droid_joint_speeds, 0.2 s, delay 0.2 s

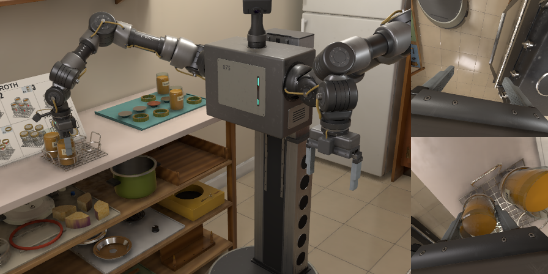R joints -58 139 24 85 -49 27 -33, 552 -488 66, 0 0 -100, -29 -96 0, 68. L joints -10 126 11 116 -72 30 128, 375 510 228, 0 0 -100, 0 100 0, 110. Torso joints 688. Base. Camera 1330 1070 801, -63 -67 -39, -71 70 -4

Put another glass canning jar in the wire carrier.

[-0.01, 0.00, 0.00, -0.01, 0.01, 0.01, 0.00, 0.28, 0.00, 0.00, 0.00, 0.00, 0.00, 0.00, 0.00, 0.00, 0.000, 0.000, 0.000, 0.00]
